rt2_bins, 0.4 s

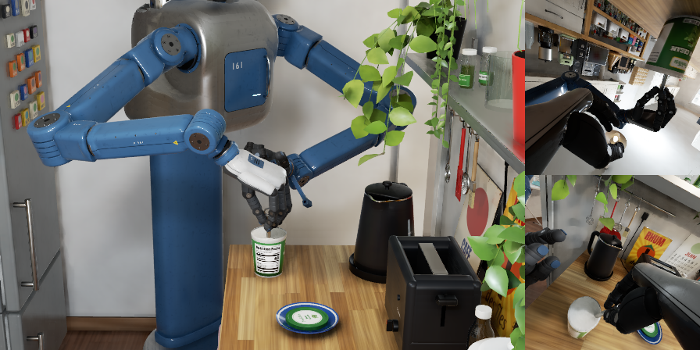R 657 -391 171, -9 19 -98, 78 62 5, 0, tips 21 55 176, 30 76 179, 5 75 177, -17 71 173, -39 73 155. L 551 -281 272, 65 -46 60, 47 87 16, 34, tips 21 -39 176, 34 -94 178, 9 -95 178, -14 -57 94, -30 -56 85. Camera 1887 -1636 850, -67 67 -31, 70 71 1

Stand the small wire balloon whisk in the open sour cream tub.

0 128 128 128 128 128 128 255 128 132 126 128 126 127 128 128 128 128 128 128 128 128 128 128 128 128 128 128 128 191 128 128 128 128 128 128 128 128 128 128 128 128 128 128 128
